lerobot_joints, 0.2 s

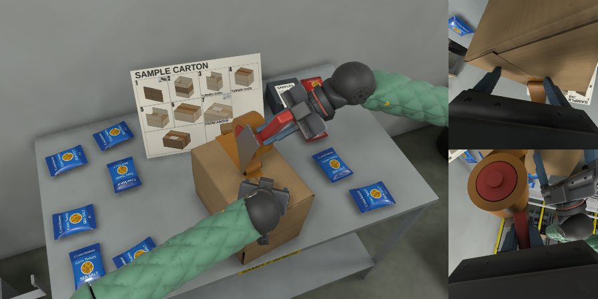R joints 80 36 -63 113 -83 56 145, 711 76 433, 12 83 -55, -91 -12 -39, 22. L joints 85 52 -88 132 51 -58 53, 684 70 248, 58 -44 -69, 60 80 0, 88. Torso joints 632. Base. Camera 240 385 1110, 55 -25 -80, -39 -92 2
{"right_j1.pos": 80.0, "right_j2.pos": 35.8, "right_j3.pos": -62.6, "right_j4.pos": 113.0, "right_j5.pos": -83.4, "right_j6.pos": 56.4, "right_j7.pos": 145.2, "right_grip.pos": 20, "left_j1.pos": 85.5, "left_j2.pos": 51.9, "left_j3.pos": -88.2, "left_j4.pos": 132.0, "left_j5.pos": 50.8, "left_j6.pos": -58.3, "left_j7.pos": 53.0, "left_grip.pos": 80, "t1.pos": 631.6, "forward.pos": 0.0, "left.pos": 0.0, "turn_left.pos": 0.0}

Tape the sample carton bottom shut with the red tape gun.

{"right_j1.pos": 80.1, "right_j2.pos": 35.8, "right_j3.pos": -62.8, "right_j4.pos": 113.4, "right_j5.pos": -83.2, "right_j6.pos": 56.9, "right_j7.pos": 146.1, "right_grip.pos": 0, "left_j1.pos": 85.3, "left_j2.pos": 51.7, "left_j3.pos": -88.6, "left_j4.pos": 131.7, "left_j5.pos": 51.0, "left_j6.pos": -58.6, "left_j7.pos": 52.8, "left_grip.pos": 80, "t1.pos": 630.7, "forward.pos": 0.1, "left.pos": 0.0, "turn_left.pos": 0.0}
